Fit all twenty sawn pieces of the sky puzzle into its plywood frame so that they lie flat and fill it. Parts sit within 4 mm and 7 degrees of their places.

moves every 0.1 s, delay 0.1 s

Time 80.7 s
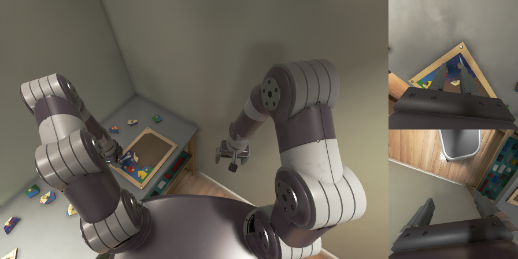C556 R536670326500600500400500506094e540547303 L404694334500600500469500595046e413569316

L441493469499463500512
L441495469499462501500
L441498469499462501500
L440502470499463501500
L440505469500463501500
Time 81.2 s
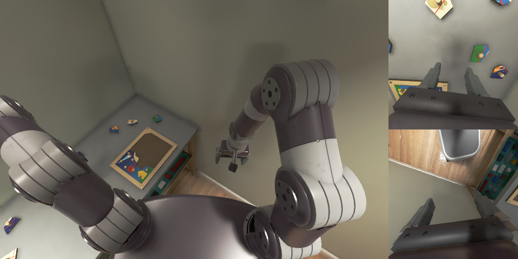C556 R536670327500600500400500506094e540547303 L376692319501600500419500559059e399571303

L441506469500463501500
L444506470499465501500
L449505472499468501500
L459505477500474501500
L469506483500481501500
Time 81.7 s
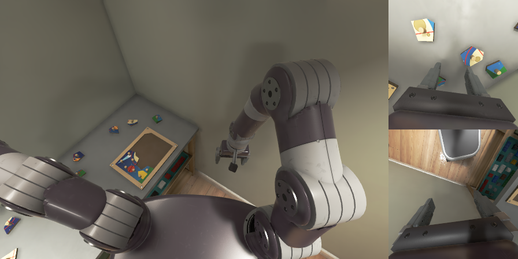C556 R536670327500600500400500506094e541547303 L345695304501600500400501498059e385582289

L480507489499487501500
L490506495499493501500
L496503498
hold
hold
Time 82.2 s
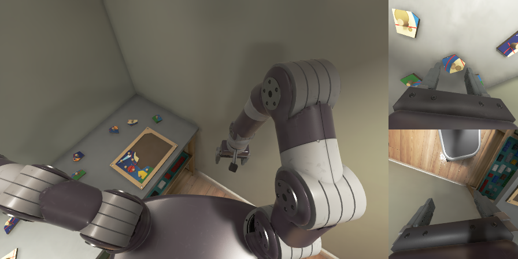C556 R536670327500600500400500506094e541547303 L336698299501600500403501476059e381590286

hold
L501501500500500501490
L501503500
L501504500500500500480
L501504499
L501505499500500500491
